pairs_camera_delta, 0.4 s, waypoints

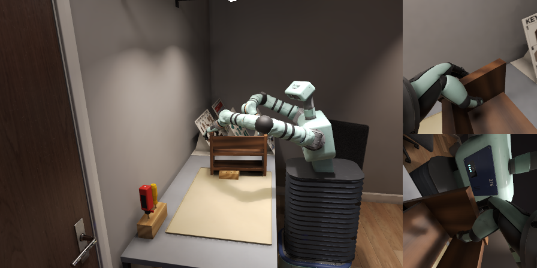R 390 22 1783, -1 99 -13, 99 0 -13, 44, tips 12 11 105, 18 68 106, 4 68 106. L 67 25 1819, 9 74 67, 99 -1 -12, 44, tips 12 -11 104, 18 -68 105, 3 -68 105. Base. Camera 821, -4 -95 -31

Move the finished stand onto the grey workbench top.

R: position x=+1 y=+0 z=+0 rotation rx=+0.0 ry=+0.0 rz=+0.1 grip=-6 thumb thumb_x=+0 thumb_y=+4 thumb_z=+0 index index_x=+0 index_y=-4 index_z=+0 middle middle_x=+0 middle_y=-4 middle_z=+0 | L: position x=+1 y=+0 z=-1 grip=-7 thumb thumb_x=+0 thumb_y=-5 thumb_z=+0 index index_x=+0 index_y=+4 index_z=+0 middle middle_x=+1 middle_y=+4 middle_z=+0 | base forward=+0 left=+0 turn_left=+0.0
